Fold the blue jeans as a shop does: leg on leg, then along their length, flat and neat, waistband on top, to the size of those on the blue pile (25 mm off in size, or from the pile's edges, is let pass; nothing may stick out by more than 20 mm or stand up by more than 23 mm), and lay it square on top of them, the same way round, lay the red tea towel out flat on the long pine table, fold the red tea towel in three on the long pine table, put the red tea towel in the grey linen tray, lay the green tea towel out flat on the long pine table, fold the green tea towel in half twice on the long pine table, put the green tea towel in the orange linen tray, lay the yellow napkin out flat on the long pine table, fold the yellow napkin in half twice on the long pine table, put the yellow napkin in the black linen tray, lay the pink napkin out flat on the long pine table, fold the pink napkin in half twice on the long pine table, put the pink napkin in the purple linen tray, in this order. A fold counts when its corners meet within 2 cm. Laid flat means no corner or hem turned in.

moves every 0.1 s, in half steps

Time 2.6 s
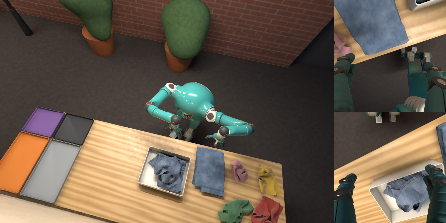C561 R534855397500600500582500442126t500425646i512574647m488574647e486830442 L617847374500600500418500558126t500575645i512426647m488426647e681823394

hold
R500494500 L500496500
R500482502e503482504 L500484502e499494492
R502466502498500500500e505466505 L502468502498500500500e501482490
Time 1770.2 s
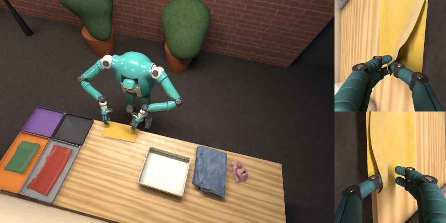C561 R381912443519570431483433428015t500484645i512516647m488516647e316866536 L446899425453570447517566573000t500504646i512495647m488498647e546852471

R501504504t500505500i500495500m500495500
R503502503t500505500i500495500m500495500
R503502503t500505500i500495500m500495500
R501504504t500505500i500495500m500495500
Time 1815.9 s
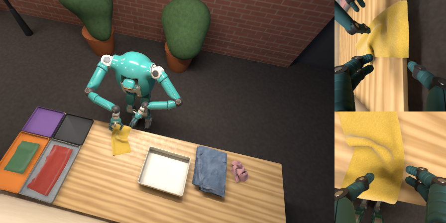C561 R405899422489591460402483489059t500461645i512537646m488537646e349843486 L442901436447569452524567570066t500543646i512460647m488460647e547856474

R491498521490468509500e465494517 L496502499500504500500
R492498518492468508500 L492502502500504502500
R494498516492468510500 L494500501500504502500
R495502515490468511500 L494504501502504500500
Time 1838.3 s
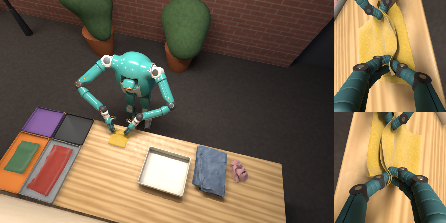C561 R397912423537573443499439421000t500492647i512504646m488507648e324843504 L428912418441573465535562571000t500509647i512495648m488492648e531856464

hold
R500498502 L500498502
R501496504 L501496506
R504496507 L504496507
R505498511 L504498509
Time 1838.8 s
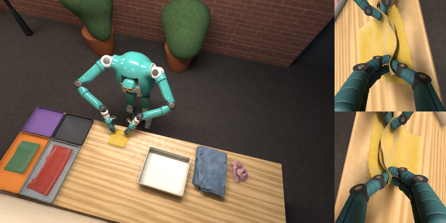C561 R398911424537573443499439421000t500492647i512504646m488507648e324843505 L428912419441573465535562570000t500509647i512495648m488492648e532856464

R504502516 L505500511
R503504514 L507502513
R505504511 L506504509
R504502507 L503504505
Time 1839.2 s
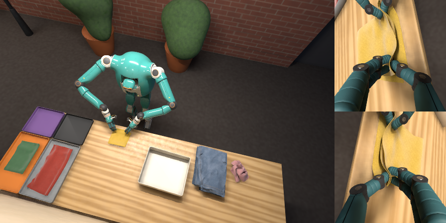C561 R399911427537573443499439421000t500492647i512504646m488507648e323845506 L429912421441573465535562571000t500509647i512495648m488492648e533857465

R501502504
hold
hold
hold
R500494490t500525485i500485491m500478488 L496492493t500486493i500510494m500510495
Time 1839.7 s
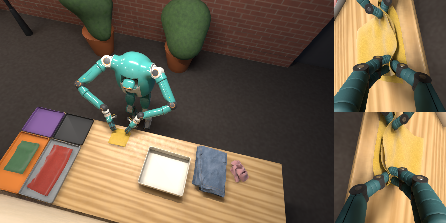C561 R399912427537573443499439421000t500492647i512504646m488507648e323845506 L429912421441573465535562571000t500509647i512495648m488492648e534857465

R499488480t500508493i500499496m500494494 L492484485t500499497i500498498m500499498
R501486479t500488498i500516500m500512498 L490484484t500513499i500484499m500486499
R501492487t500481500i500521501m500519499 L493492489t500518499i500481499m500482499
R501496498t500478501i500522501m500522500 L500498498t500518500i500481500m500483500
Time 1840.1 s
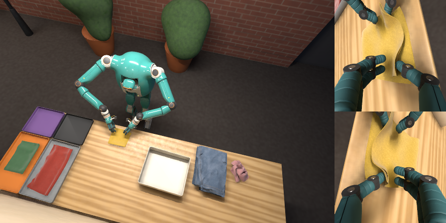C561 R399909423537573443499439421022t500479645i512519646m488519646e324843504 L428910419441573465535562571025t500522645i512481647m488480647e532855463

R503500505t500488501i500512501m500513501 L503500505t500509500i500489500
R506502515t500496500m500504500 L506500515i500495500m500496500
R506502523 L507500521i500499500
R504500526t500501500 L506500523
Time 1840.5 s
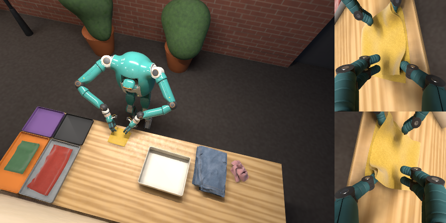C561 R400909427537573443499439421038t500472645i512527647m488527647e323844505 L429910422441573465535562571037t500528645i512473647m488474647e533856464

R504500526 L506498525
R506496525i500499500 L506494525
R507490527 L507490527
R509488529 L508486527
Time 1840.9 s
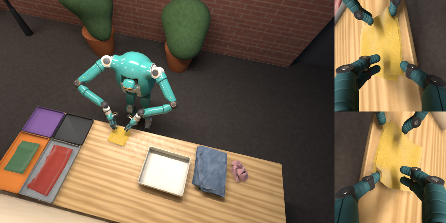C561 R401908433537573443499439421037t500472645i512526647m488527647e321845508 L430908428441573465535562571037t500528645i512473647m488474647e536856466

R507488527 L508486525
R504492516 L504492516
hold
L500500500
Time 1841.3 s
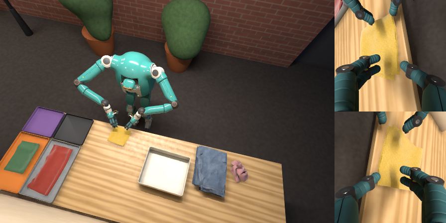C561 R402907436537573443499439421037t500472645i512526647m488527647e320845509 L431907430441573465535562570037t500528645i512473647m488474647e538856467

hold
hold
hold
R501496494502500500500 L501498494
R501492485503500497500 L503494485502498501500
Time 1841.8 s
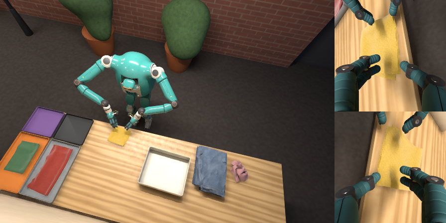C561 R402906435537574444499440420037t500472645i512526647m488527647e320844509 L431906430441573465535561571037t500528645i512473647m488474647e538856467

R500486473505500497500 L507490476506496501500
R500484465507502496500 L508488471508496500500
R500488475 L506492480
R500498492 L502498493502500501500
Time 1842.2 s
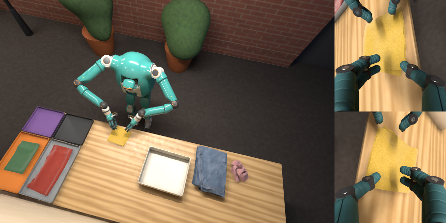C561 R402904429539575446497443418037t500473645i512526647m488527647e322840505 L432904425442574467533558574037t500528645i512473647m488473647e538852465

hold
hold
R500490475505500497500t500496500i500504500m500504500 L504496483504498501500t500504500i500496500m500496500
R503482452511500493500t500487500i500513500m500512500e521466466 L508492465509494502500t500513500i500487500m500487500
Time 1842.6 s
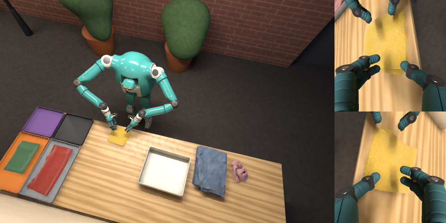C561 R402902426540575448496445417040t500471645i512528647m488528647e323839504 L433904423441574468532557576041t500529645i512472647m488472647e538852465

R507482443510502491500t500486500i500514500m500514500e528466460 L509492461511494504500t500514500i500486500m500486500
R510488448510502491500e531480466 L507496470513494503500
R513492450509500494500 L507498476511494502500
R514496447507500496500 L505498478507496502500
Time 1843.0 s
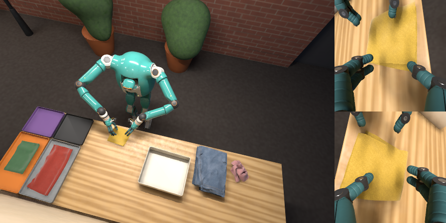C561 R405900415544577453493451413065t500458645i512540647m488540647e330834496 L435903416441576472527551581065t500542645i512460647m488460647e537849463

R516504447507502496500 L506506482507498502500
R516504445505502497500 L506506482506498501500
R518504444505502497500 L504506483506496501500
R522506445505502495500 L502508483506496501500
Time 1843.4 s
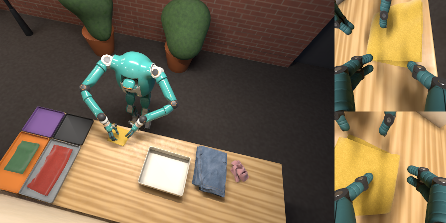C561 R409901403546578457490456411065t500458645i512540647m488541647e340837489 L436904413441576475525547585066t500542645i512459647m488459647e536848462

R524508447505500495500 L501508485507496502500
R522508447505500497500 L501508487507496502500
R521508450505502497500 L502510489506496501500
R520510454505502497500 L500510490504498501500
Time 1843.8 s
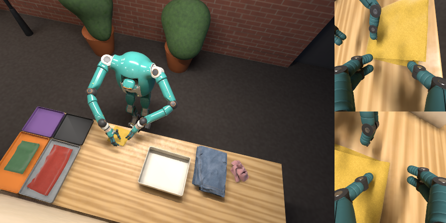C561 R414903392548578460489461409065t500458645i512540647m488541647e355841483 L436906410441577477522543587066t500542645i512459647m488459647e534849462

R516518463 L500514492504498501500
R514522474 L499518496
R512520483 L500518500
R508514490 L498512500
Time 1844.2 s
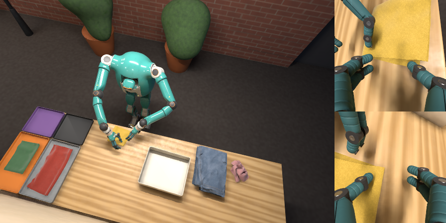C561 R417907387549578461488462408065t500458645i512540647m488541647e368844480 L436909409440577477521542588066t500542645i512459647m488459647e533851462

R503508495
L500502500
hold
hold
R500504500
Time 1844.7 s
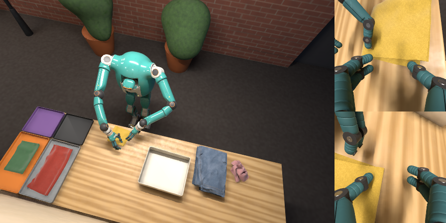C561 R417908386548578461488461409065t500458645i512540647m488541647e370844480 L435910409440577477521542588066t500542645i512459647m488459647e532851462

R500506500 L500502498
R502506500 L498502499
R502506500
R504506499e509512502 L498500500
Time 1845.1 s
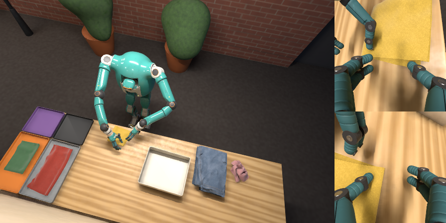C561 R417909386548578461488461409065t500458645i512540647m488541647e371845480 L435910409440577477521542588066t500542645i512459647m488459647e532851462

R502506500e509518504 L498502500
Re507514502
hold
hold
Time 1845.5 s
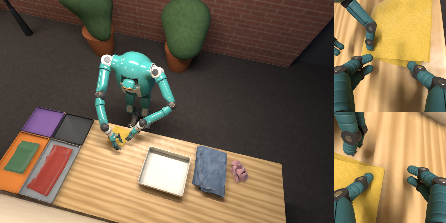C561 R417910386548578461488461409065t500458645i512540647m488541647e373847480 L435910409440577477521542588066t500542645i512459647m488459647e532851462

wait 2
L500502500
L500504500
L500504500
L500504500
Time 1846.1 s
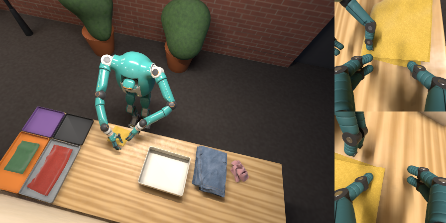C561 R418910386548578461488461409065t500458645i512540647m488541647e372847480 L435911409440577477521542588066t500542645i512459647m488459647e532852462

L500504500
L500506500
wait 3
L500504500
R500502500 Lt500502501
hold
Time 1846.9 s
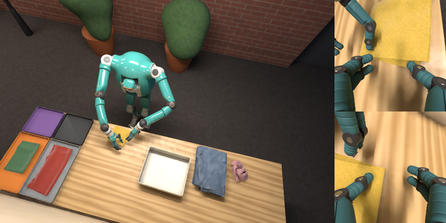C561 R418910386548578461488461409065t500458645i512540647m488541647e373848480 L435911409440577478521542588065t500541645i512459647m488459647e532852462

hold
R500502498
L500504500t500503500
hold
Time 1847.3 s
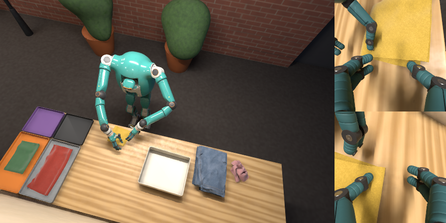C561 R417911386548578461488461409065t500458645i512540647m488541647e373848480 L435911409440577478521542588065t500541646i512459647m488459647e532852462

hold
L500502500t500503500
R500500500 L500504500t500503500
hold
R500502500 Lt500503500
hold
R500502502
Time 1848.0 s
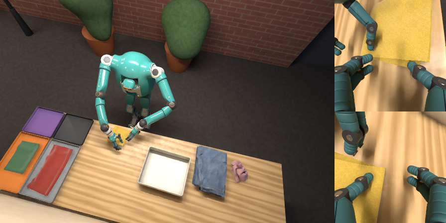C561 R418911386548578461488461409065t500458645i512540647m488541647e373848480 L435911409440577477521542588066t500542645i512459647m488459647e532852462

hold
hold
R500500498
hold
